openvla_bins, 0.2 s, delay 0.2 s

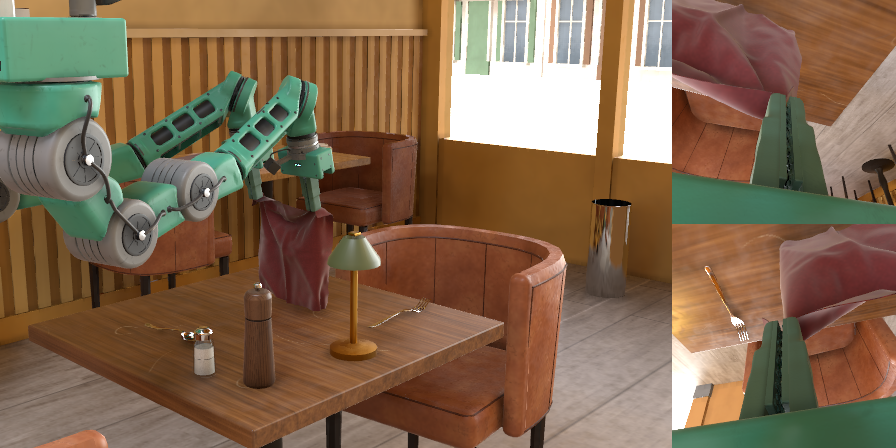R -45 -24 1823, 14 92 37, -75 -15 65, 2. L -175 -52 1935, 14 92 37, -76 -14 64, 1. Base. Camera 1351, 0 -98 -22

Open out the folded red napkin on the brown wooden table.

142 123 130 131 130 126 13 142 123 132 131 131 127 0 128 128 128
